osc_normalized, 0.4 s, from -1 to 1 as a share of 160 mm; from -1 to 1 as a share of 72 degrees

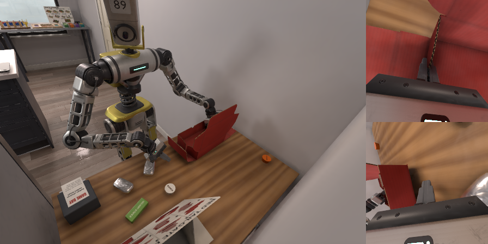R 406 -81 852, 45 51 -73, -11 -78 -62, 0. L 465 318 823, 49 -7 -87, -15 -99 0, 3. Base. Camera 806 -519 1567, -47 63 -61, 76 65 8

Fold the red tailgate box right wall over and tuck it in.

[0.030, 0.297, 0.221, -0.046, 0.007, -0.003, 0.73, 0.000, 0.000, 0.000, 0.000, 0.000, 0.000, 1.00, 0.000, 0.000, 0.000]
